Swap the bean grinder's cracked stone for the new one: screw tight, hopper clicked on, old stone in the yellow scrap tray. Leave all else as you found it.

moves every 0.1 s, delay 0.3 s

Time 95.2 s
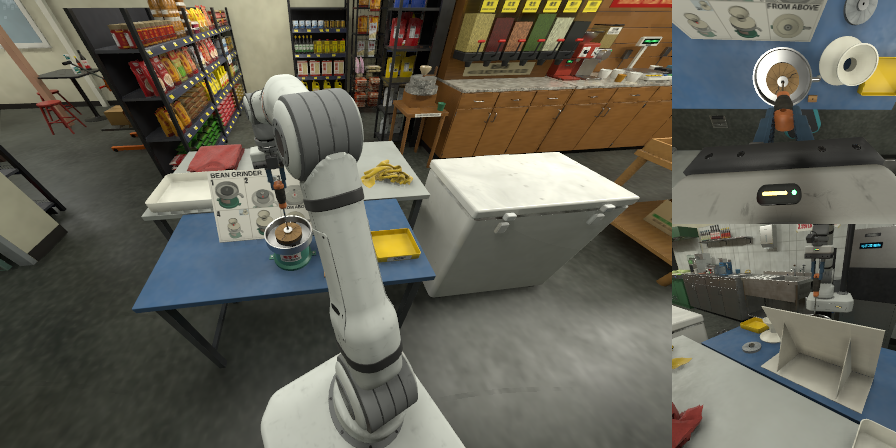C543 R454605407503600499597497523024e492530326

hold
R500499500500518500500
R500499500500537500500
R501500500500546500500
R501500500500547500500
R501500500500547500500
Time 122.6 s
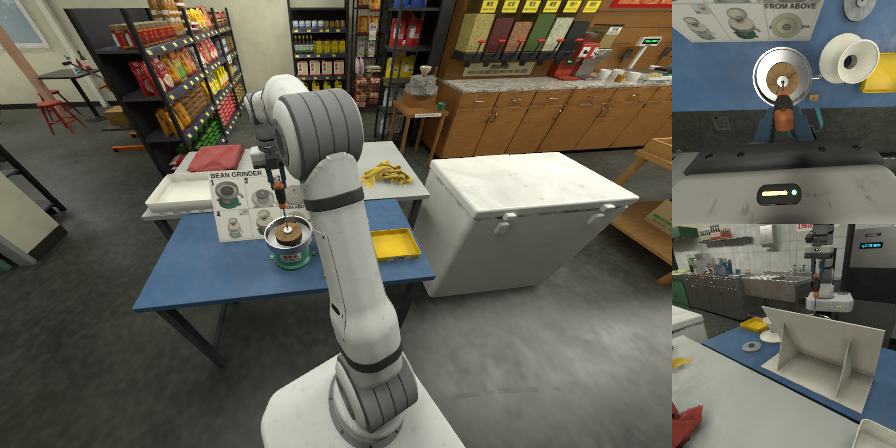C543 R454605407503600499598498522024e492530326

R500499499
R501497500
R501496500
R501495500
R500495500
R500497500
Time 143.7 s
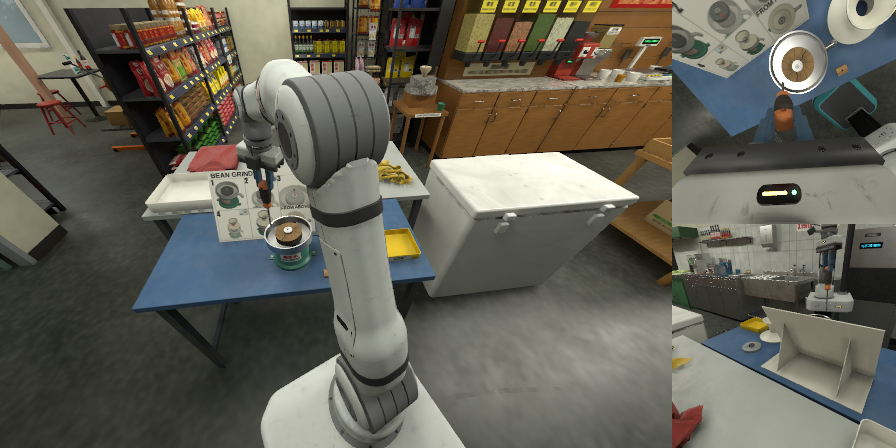C543 R445599396488599508592514464024e497523312

R486516488491537514500
R487518490489538514500
R488519492488539515500
R489520492486540515500
R489521492484541516500
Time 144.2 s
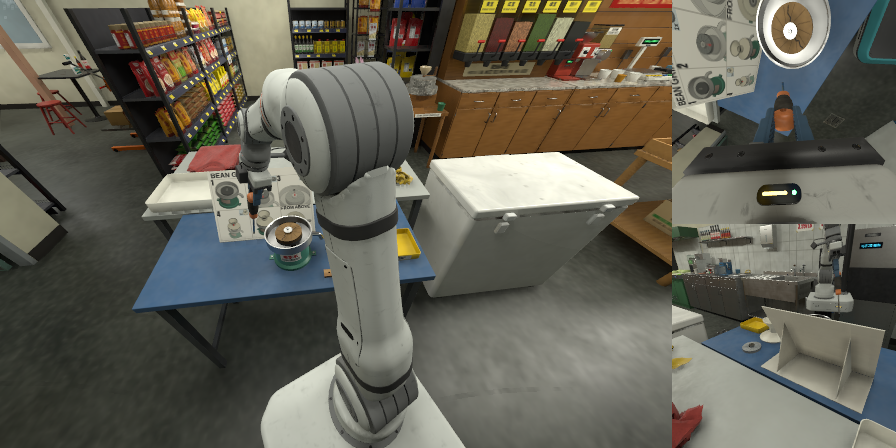C543 R437605390471595513545526415024e500521305

R488521491482541516500
R488522490480540516500
R489522489479539517500
R489522489478538517500
R489521490477536516500
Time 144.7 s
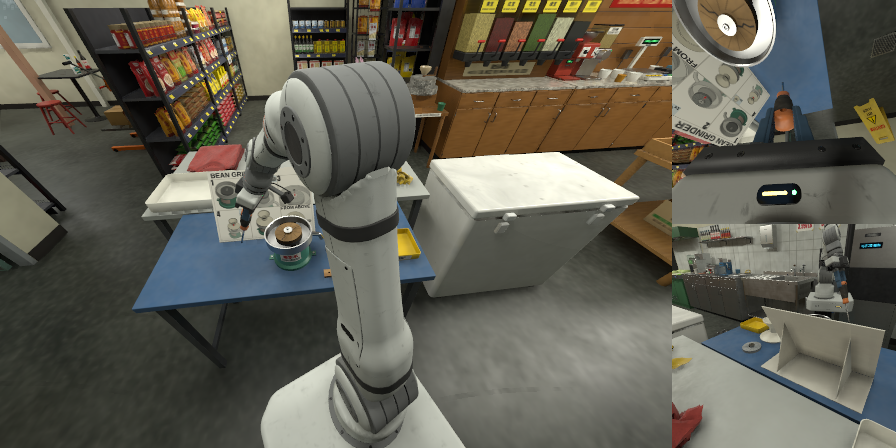C543 R431616386456588516472504404024e500520305

R488520491476534516500
R488519492476532515500
R489519491476531515500
R490519491476530515500
R491519491474530515500
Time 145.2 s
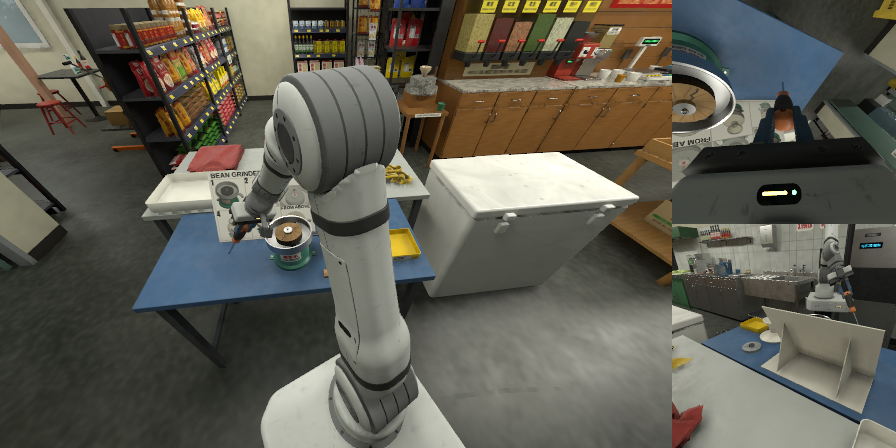C543 R425627381442580517425457449024e497522308

R490519492471530515500
R489520492469530516500
R489522491468530516500
R489522491467530515500
R489522491465529514500
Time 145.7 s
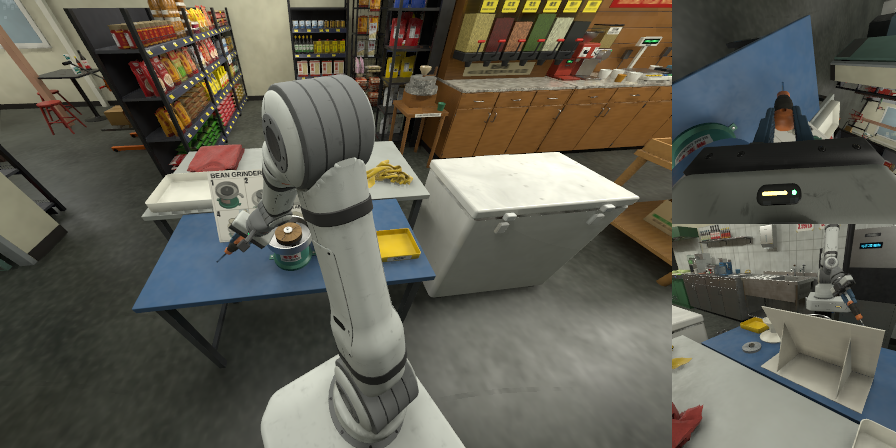C543 R420637377431571517432429518024e492525315

R490523492465528514500
R492523493464527514500
R493523494464526513500
R494523495467524512500
R493523495471520510500
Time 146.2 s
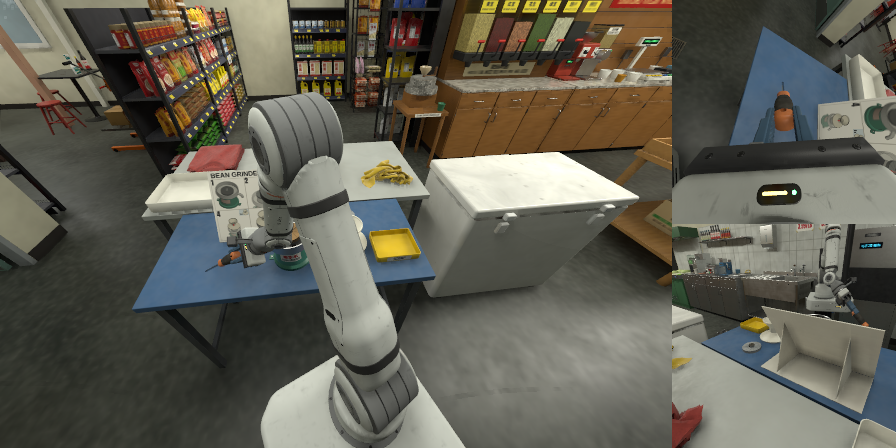C543 R415649372423561517478449583024e485532325

R494524496482512508500
R494524496494504506500
R495520497500500504500
R496514497501500503500
R498507498
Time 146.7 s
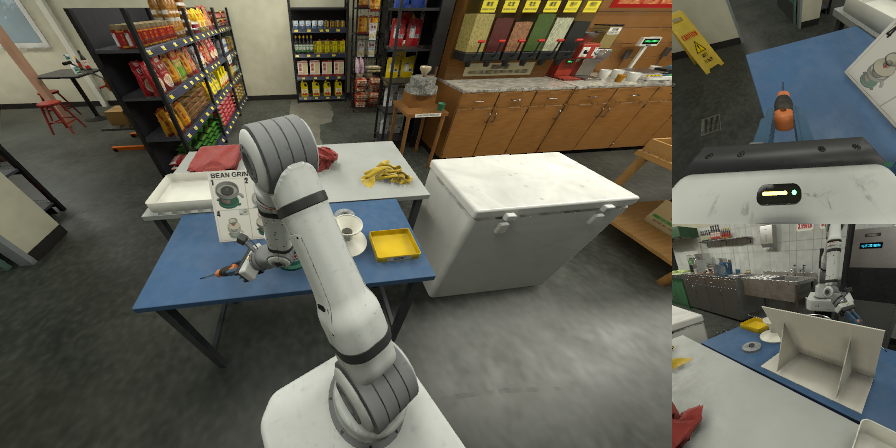C543 R411662369417554516518498598024e476542335

hold
hold
hold
R501500500500499499509
hold
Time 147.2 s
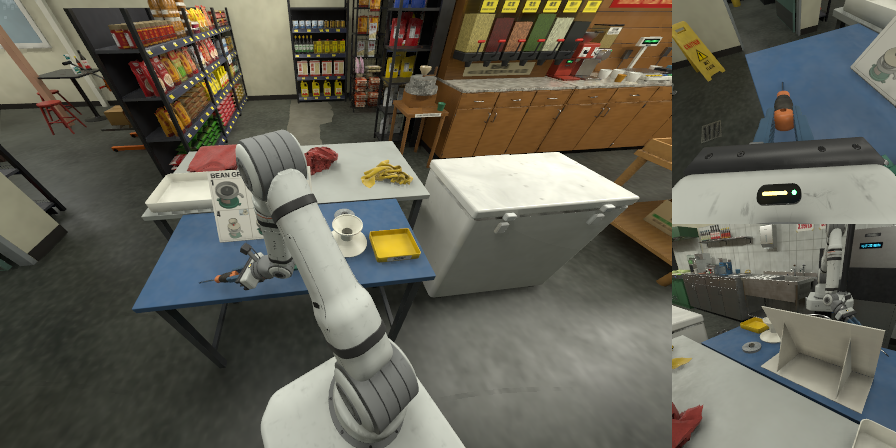C543 R409668368415549517519499598024e472548340

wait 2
R500501499
R501503499
R503505499
R504507499
R504510499
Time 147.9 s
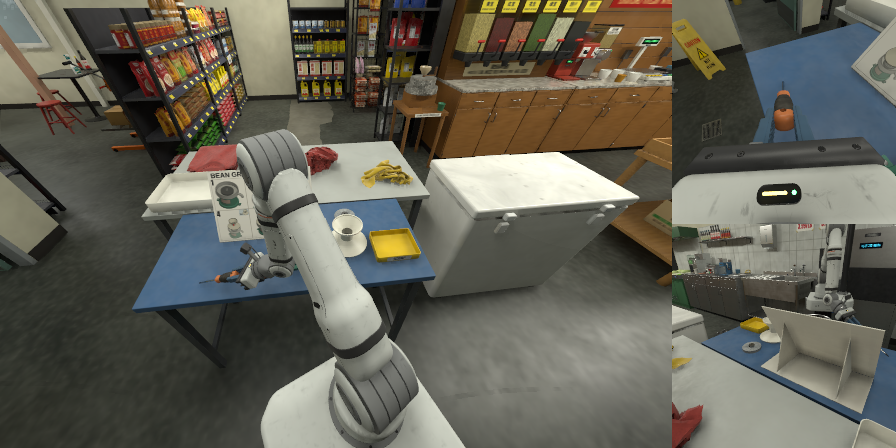C543 R409669368415550516518499598025e472548340

R504511499
R504512499
R505512500500499500500
R505512502500498500500
R505512504500497499500
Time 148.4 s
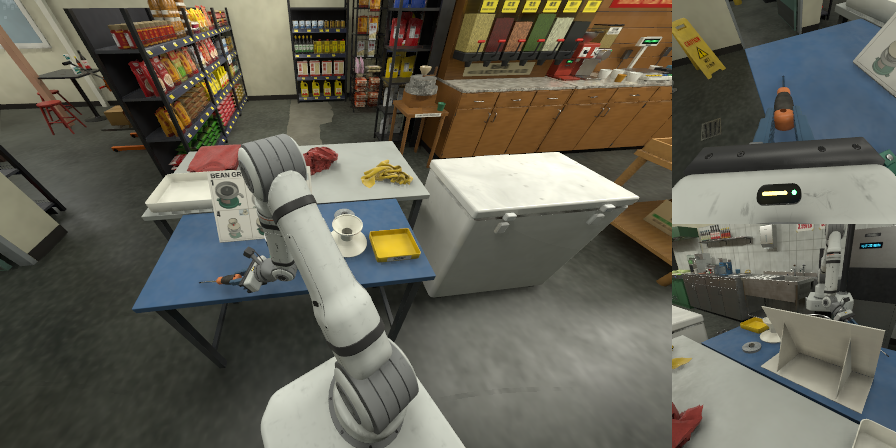C543 R411673368415550516518499598025e471551343

R504511505500497499500
R504511505500497499500
R504512505500497499500
R504512505500496499500
R503510505500497500500
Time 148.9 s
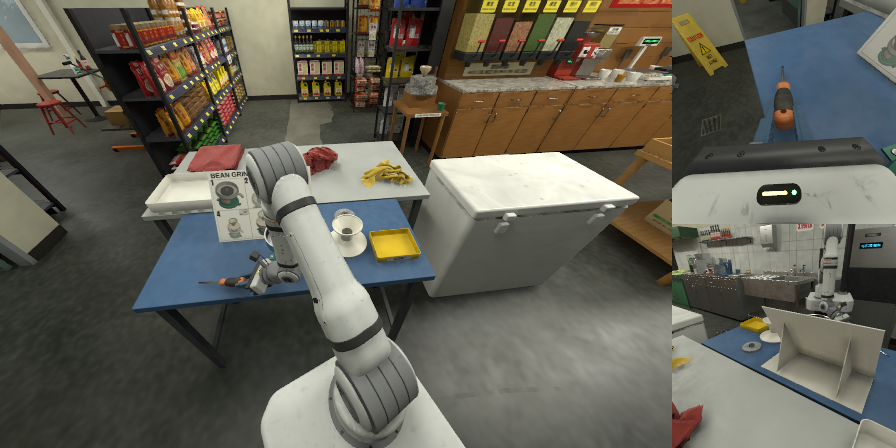C543 R413679369414549513515499599025e471557349

R502508504500498500500
R501506502500498500500
R500504501
R500502501
hold
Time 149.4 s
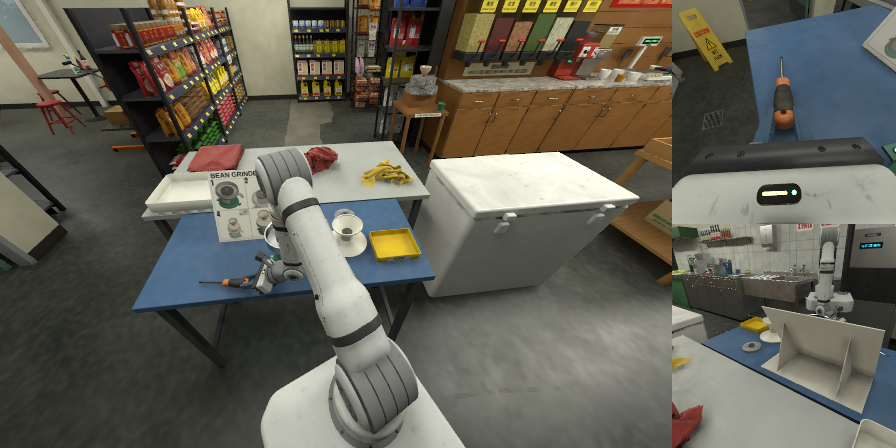C543 R415684371414550509509499600025e473562354

hold
R500502501500500499500
R500504502500499499500
R501506503
R500506503500499499500
R499506503
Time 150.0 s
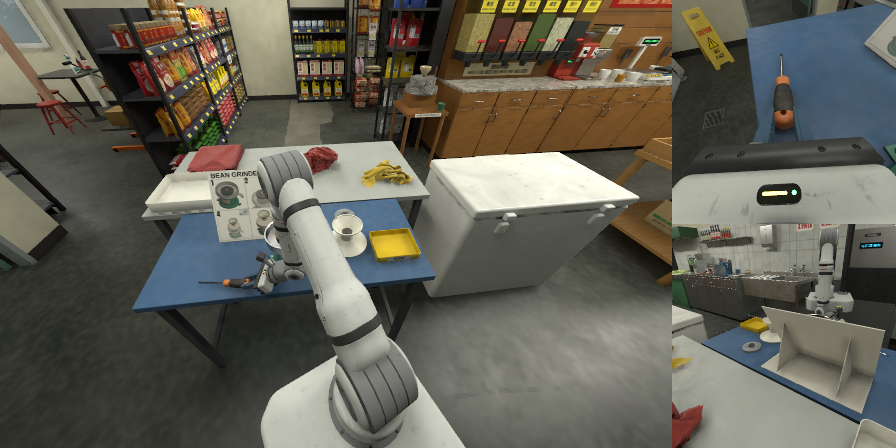C543 R415685372413549507508499600025e473564355

hold
hold
R499505502500501498532
hold
hold
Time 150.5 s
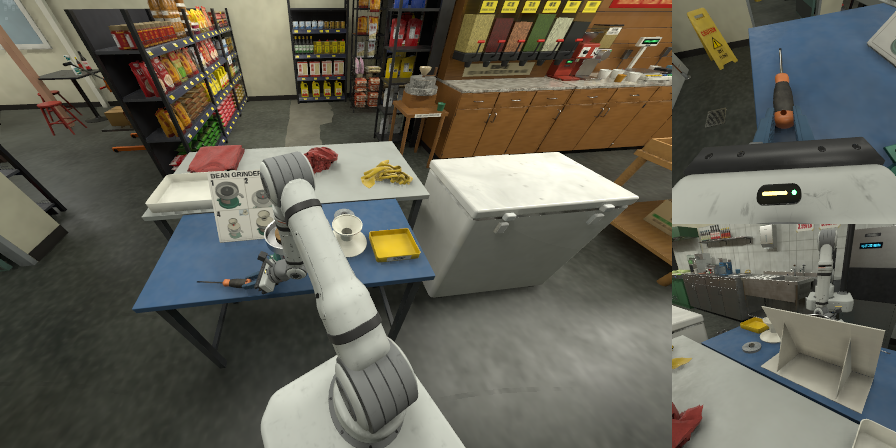C543 R415686373413549505505499600025e473565357

hold
R499500500501500499500
hold
hold
hold
